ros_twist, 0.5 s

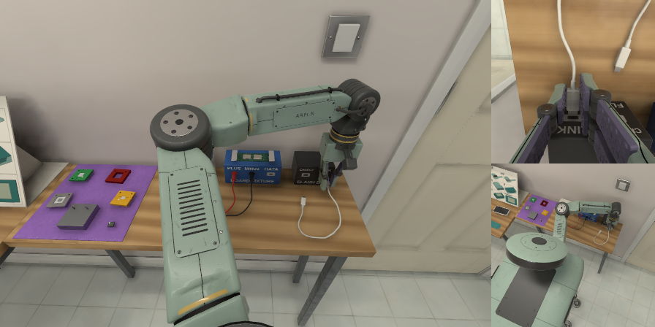R 686 -233 58, 0 0 -100, 2 100 0, 15. Base. Head 0 41. Camera 240 0 515, 75 0 -66, 0 -100 0

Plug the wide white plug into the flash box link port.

twist: {linear: {x: 0.007, y: 0.000, z: 0.000}, angular: {x: 0.00, y: 0.00, z: 0.00}}
gripper: {position: 0.000}
cmd_vel: {linear: {x: 0.000, y: 0.000}, angular: {z: 0.000}}
head: {pan: 0.00, tilt: 0.00}
